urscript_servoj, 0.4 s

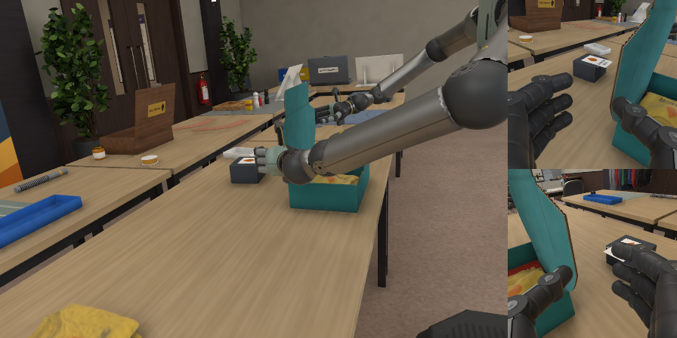R joints 57 67 -92 86 16 35 162, 642 -268 199, 58 80 -14, 81 -58 -1, 40, tips 0 -30 145, 23 28 146, 0 28 147, -23 27 147. L joints 45 63 -71 86 2 34 152, 648 237 201, 55 -82 -14, -83 -56 0, 40, tips 0 29 144, 23 -28 146, 0 -28 146, -23 -28 146. Torso joints 774. Base. Camera 297 1179 480, 38 -88 -30, -92 -37 -9
servoj([0.9945, 1.1609, -1.6140, 1.4930, 0.2877, 0.6149, 2.8218]) # right
rq_move(174) # right
set_thumb([0.000, -0.030, 0.145]) # right
set_index([0.023, 0.028, 0.146]) # right
set_middle([0.000, 0.028, 0.147]) # right
set_ring([-0.023, 0.027, 0.147]) # right
servoj([0.7771, 1.1028, -1.2474, 1.5090, 0.0301, 0.5982, 2.6573]) # left
rq_move(175) # left
set_thumb([0.000, 0.029, 0.144]) # left
set_index([0.023, -0.028, 0.146]) # left
set_middle([0.000, -0.028, 0.146]) # left
set_ring([-0.023, -0.028, 0.146]) # left
set_torso([0.774])
set_base([0.000, 0.000, 0.0000])

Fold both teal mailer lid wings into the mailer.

servoj([0.9950, 1.1526, -1.6106, 1.5216, 0.2769, 0.5796, 2.8099]) # right
set_thumb([0.000, -0.029, 0.146]) # right
set_index([0.023, 0.027, 0.146]) # right
set_ring([-0.023, 0.028, 0.147]) # right
servoj([0.7721, 1.0938, -1.2450, 1.5393, 0.0283, 0.5602, 2.6497]) # left
rq_move(174) # left
set_thumb([0.000, 0.030, 0.144]) # left
set_base([0.000, 0.000, -0.0001])
